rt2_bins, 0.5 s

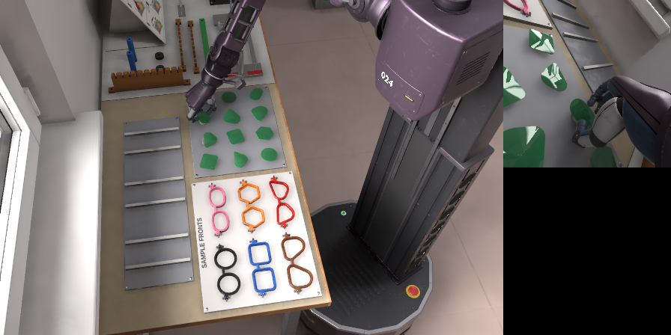R 345 -439 19, -1 0 -100, 100 6 -1, 16, tips 14 19 91, 14 58 92, 6 37 58, -8 34 51, -18 34 46. Base. Camera 761 428 1119, -32 -48 -82, -83 55 1

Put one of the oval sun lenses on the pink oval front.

0 132 138 130 128 128 128 215 128 128 128 128 128 128 128 128 128 128 128 128 128 128 128 128 128 128
